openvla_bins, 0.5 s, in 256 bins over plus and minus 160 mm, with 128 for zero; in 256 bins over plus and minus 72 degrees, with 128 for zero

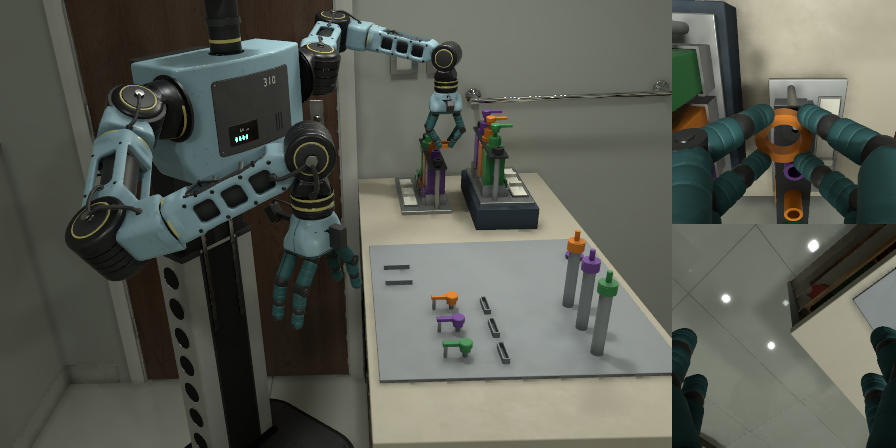R -25 104 893, 4 90 43, 64 -35 68, 112, tips 19 -66 131, 19 66 131, -19 66 131, -19 -66 131. L 287 -220 1623, 5 91 42, -100 3 4, 14, tips 19 16 130, 19 -14 130, -19 -17 130, -19 15 130. Base. Camera 720, -4 -90 -43

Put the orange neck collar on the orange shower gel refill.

128 128 128 128 128 128 255 128 128 128 128 128 128 128 128 128 128 128 128 123 103 190 128 127 128 1 128 128 128 128 128 128 128 128 129 128 128 128 128 128 128
